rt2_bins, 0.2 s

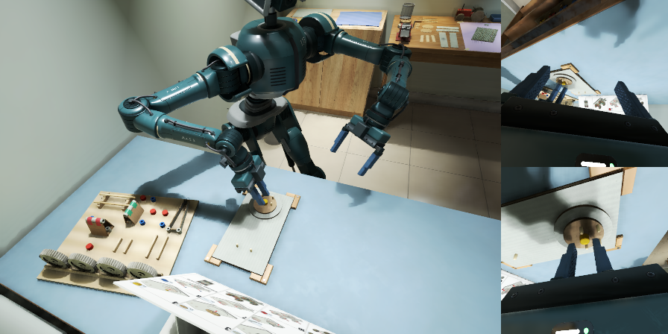R 378 -352 56, 35 20 -91, -48 88 1, 28. L 485 -107 127, -10 -56 -82, 98 -18 0, 110. Base. Camera 825 -676 712, -61 40 -69, 61 79 -9

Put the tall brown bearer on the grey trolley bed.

0 120 115 152 125 132 115 157 128 128 128 128 128 128 0 128 128 128
